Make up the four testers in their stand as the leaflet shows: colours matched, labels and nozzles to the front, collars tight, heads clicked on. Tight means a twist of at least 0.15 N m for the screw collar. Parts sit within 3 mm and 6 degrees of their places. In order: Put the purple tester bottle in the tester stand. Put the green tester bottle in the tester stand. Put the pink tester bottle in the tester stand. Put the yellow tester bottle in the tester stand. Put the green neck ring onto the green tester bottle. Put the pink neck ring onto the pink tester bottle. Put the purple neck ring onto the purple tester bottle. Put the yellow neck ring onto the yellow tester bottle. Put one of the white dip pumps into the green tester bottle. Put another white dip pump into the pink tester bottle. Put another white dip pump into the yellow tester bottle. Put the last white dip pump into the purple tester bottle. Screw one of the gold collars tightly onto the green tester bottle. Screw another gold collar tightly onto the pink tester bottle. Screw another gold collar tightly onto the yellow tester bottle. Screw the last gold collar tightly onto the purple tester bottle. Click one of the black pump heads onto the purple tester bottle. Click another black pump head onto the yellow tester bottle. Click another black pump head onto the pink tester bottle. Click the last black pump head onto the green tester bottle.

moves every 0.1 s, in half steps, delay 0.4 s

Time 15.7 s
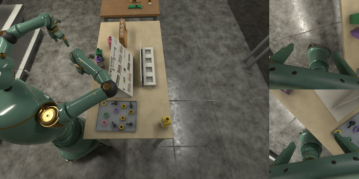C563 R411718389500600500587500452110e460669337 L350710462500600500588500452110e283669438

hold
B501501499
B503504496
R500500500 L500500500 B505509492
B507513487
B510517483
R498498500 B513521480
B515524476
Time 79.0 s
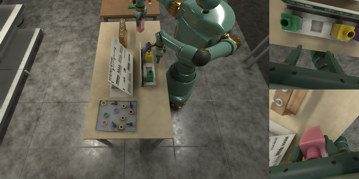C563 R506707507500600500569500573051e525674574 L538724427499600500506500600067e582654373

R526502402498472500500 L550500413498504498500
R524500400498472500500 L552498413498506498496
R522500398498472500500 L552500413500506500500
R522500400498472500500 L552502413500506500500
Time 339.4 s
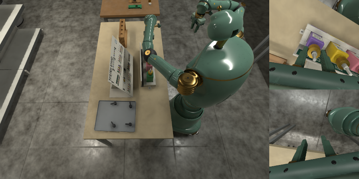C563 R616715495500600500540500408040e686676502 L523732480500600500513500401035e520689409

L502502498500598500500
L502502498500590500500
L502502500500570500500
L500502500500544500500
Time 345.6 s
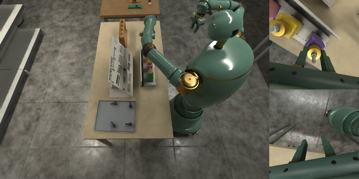C563 R616715495500600500540500408040e686676502 L523734481500600500458500591035e517676408

L500498498500598500500
L498500500500600500500
L500500500500600502500
L500498500500600502500
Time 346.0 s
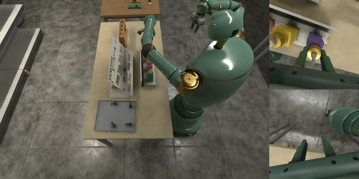C563 R616715495500600500540500408040e686676502 L523734480500600500499500600035e517678408

L500498500500600502500
L500500498500600500500
L500500498500600500500
L502498500500600502500
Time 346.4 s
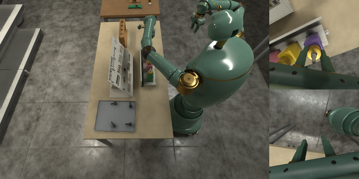C563 R616715495500600500540500408040e686676502 L523734480501600500568499573035e517682408

L502498500500602502500
L500500500500602500500
L500500500502600500500
L500500500502600500500
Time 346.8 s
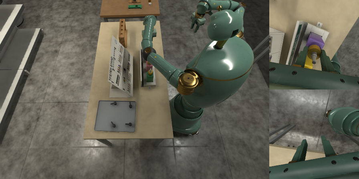C563 R616715495500600500540500408040e686676502 L523734480501600500600499505035e518686408

L500500500500600500500
L502498500500602500500
L502500498502602500500
L502500498502600500500
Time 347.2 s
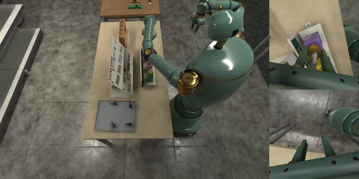C563 R616715495500600500540500408040e686676502 L523734480500600500575499434035e519689409

L500500498500600500500
L500500500500602500500
L500500498500600500500
L502498498500596500500
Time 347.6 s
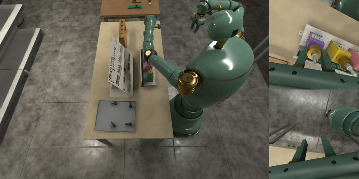C563 R616715495500600500540500408040e686676502 L523734480500600500507500400035e521691409

L500498500500588500500
L500500500500566500500
L500500500500542500500
L500498498500520500500
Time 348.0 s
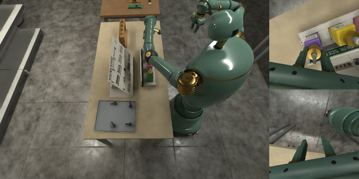C563 R616715495500600500540500408040e686676502 L523735480500600500436500423035e522694409

hold
hold
L500498500500500500514
L500498500500500500513
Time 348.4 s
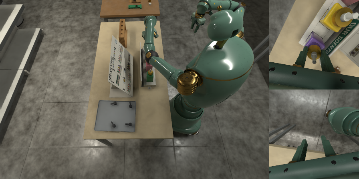C563 R616715495500600500540500408040e686676502 L523735480500600500407500465035e523695410

hold
L502500498
L502500498500498500500
L500500498500486500500
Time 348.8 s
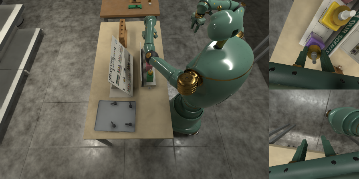C563 R616715495500600500540500408040e686676502 L522735480500600500406500467043e523695410

L500498498500470500500
L502498498500444500500
L502498498500422500500
L500496500500408500500
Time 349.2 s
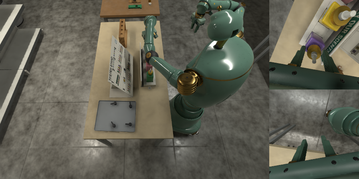C563 R616715495500600500540500408040e686676502 L523735480500600500406500466048e523695410

L498496500500402500500
L500498500500400500500
L502500500500398500500
L500500498500398500500
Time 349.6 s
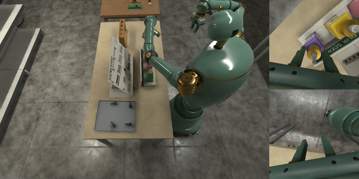C563 R616715495500600500540500408040e686676502 L523735480500600500427500432048e522694409

L500498498500400500500
L500498500500400500500
L500498500500400500500
L500500498500400500500
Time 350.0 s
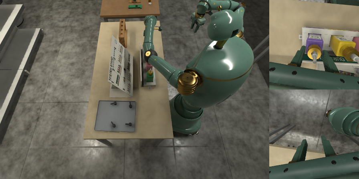C563 R616715495500600500540500408040e686676502 L523734480500600500495500400048e521692409

L500498498500400500500
L500498498500398500500
L502498498500400498500
L500498500500400500500
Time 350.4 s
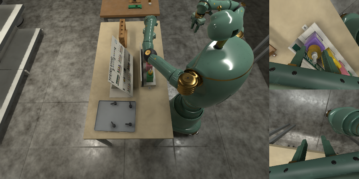C563 R616715495500600500540500408040e686676502 L523734480500600500566500425048e520689409

L500498498500398500500
L502498498500398500500
L500498498500400500500
L500500500500400500500e494478498
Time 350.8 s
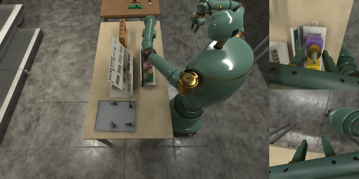C563 R616715495500600500540500408040e686676502 L523734480500600500600500491048e518686408

L500498500502398500500
L502498500500398500500
L502498498500402498500
L502498498500404500500
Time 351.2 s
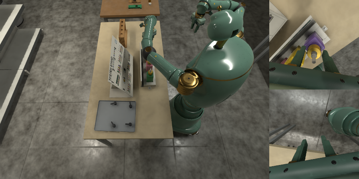C563 R616715495500600500540500408040e686676502 L523734480500600499577500564048e518683408

L500500498500412500500
L500498500502436500500
L500498498500460500500
L500498498500480500500
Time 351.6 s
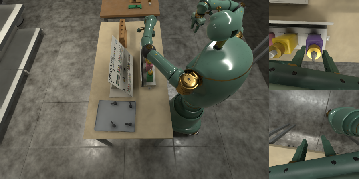C563 R616715495500600500540500408040e686677502 L523734480500600500511500599048e517679408

hold
hold
L500500500500502500495
hold
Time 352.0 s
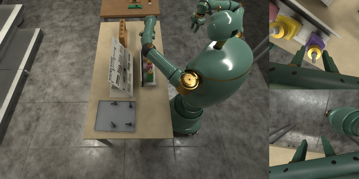C563 R616715495500600500540500408040e686677502 L523734480500600500461500592048e517676408

L500498498500500500495
L500498498500500500495
L500500500500500500495
L502500500500500500495
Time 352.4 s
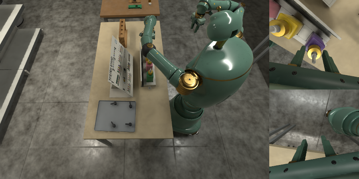C563 R616715495500600500540500408040e686677502 L523734480500600500458500591045e517676408

L502500498500500500495
hold
L500500500500500500495
hold
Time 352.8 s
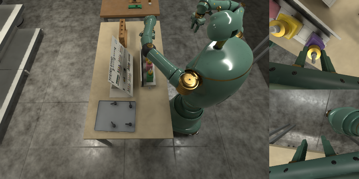C563 R616715495500600500540500408040e686677502 L523734480500600500458500591036e517676408

hold
L500498498500512500500
L500498498500526500500
L500498498500548500500
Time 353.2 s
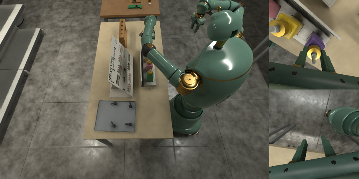C563 R616715495500600500540500408040e686677502 L523734480500600500458500591035e517676408

L500498498500566500500
L500500500500578500500
L500500500500582500500
L500500500500584500500
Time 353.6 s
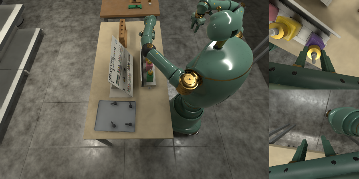C563 R616715495500600500540500408040e686677502 L523734480500600500467500595035e517677408

L500500498500586500500
L500500498500584500500
L500500498500584500500
L500500498500586500500
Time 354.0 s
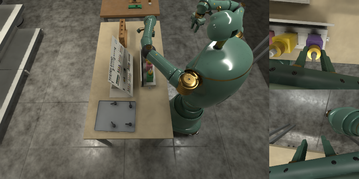C563 R616715495500600500540500408040e686677502 L523734480500600500523500597035e517680408

L502500498500586502500
L502500498498584502500
L500500498498584500500
L500500498500584500500
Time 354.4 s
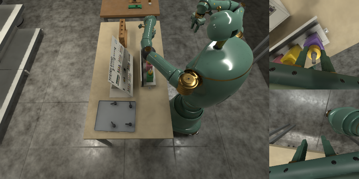C563 R616715495500600500540500408040e686677502 L523734480501600500578499563035e517683408

L500498498500586500500
L500498500500586500500
L500500500500584500500
L500500500500584502500
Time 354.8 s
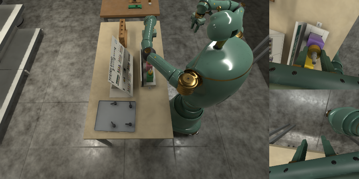C563 R616715495500600500540500408040e686677502 L523734480500600500600500503035e518686408

L500500500500586502500
L500500500500584500500
L500500500500584500500
L500500500502584500500
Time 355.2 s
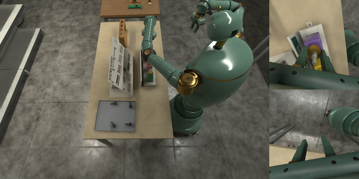C563 R616715495500600500540500408040e686677502 L523734480500600500581499442035e519689408

L502498498502586500500
L502498498500582500500
L500498500500576500500
L500498500500558500500
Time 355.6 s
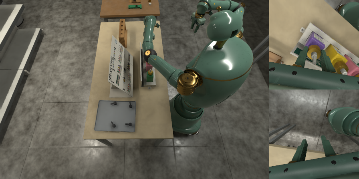C563 R616715495500600500540500408040e686677502 L523735480500600499529499404035e520691409

L500500500500538500500
L500500500500520500500
hold
hold
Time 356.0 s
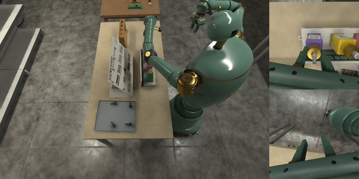C563 R616715495500600500540500408040e686677502 L523735480500600500470500405035e521693409

L502500498502500500500
L502500498502498500500
L502500498500496500500
L502500498500496500514
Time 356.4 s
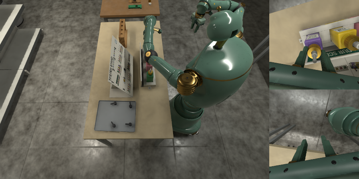C563 R616715495500600500540500408040e686677502 L522735480500600500454500411035e522693410

L500500498500496500513
hold
L500498500
hold
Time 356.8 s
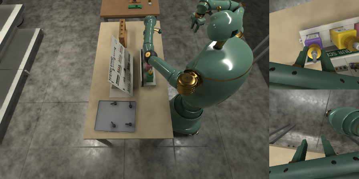C563 R616715495500600500540500408040e686677502 L522735480500600500456500410035e521694409

hold
hold
L500484500
L502466500
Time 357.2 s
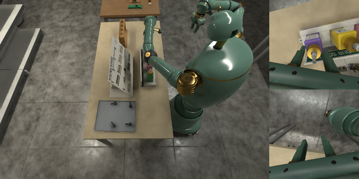C563 R616715495500600500540500408040e686677502 L522735480500600500457500410048e521694409

L502442500
L502424498
L498420484
L495430464500498500503
L487458434500496500500
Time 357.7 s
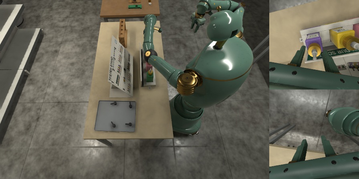C563 R616715495500600500540500408040e686677502 L523731480500600500457500410048e521692410

L482488410498494498495
L480502400498492498500
L478504402498492498500
L476504402498494498500
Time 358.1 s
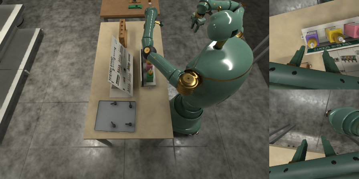C563 R616715495500600500540500408040e686677502 L522715477499600501458500409051e517682408

L476502400498494498500
L476502398496492498500
L476500398496492498503
L478500402498494500500
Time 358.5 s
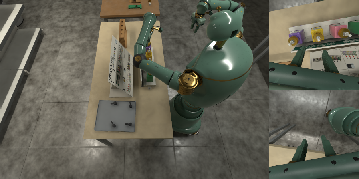C563 R616715495500600500540500408040e686677502 L518714457499600501462501407046e501682390

L478500404498494500495
L482500404498492498500e488502406
L482500402498492498500
L482502400498494500500
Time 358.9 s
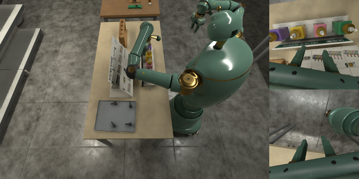C563 R616715495500600500540500408040e686677502 L513714435500600501467501406049e491681369

L480502400498494500500
L476504400498492498500
L474506399498492498503
L476510402498494500500
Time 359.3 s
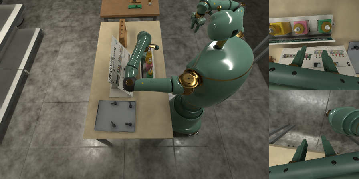C563 R616715495500600500540500408040e686676502 L508714414500600501472501404044e488681348

L478514404498494500496
L480516406498494500500
L482518408498494500500
L482524408498494500500
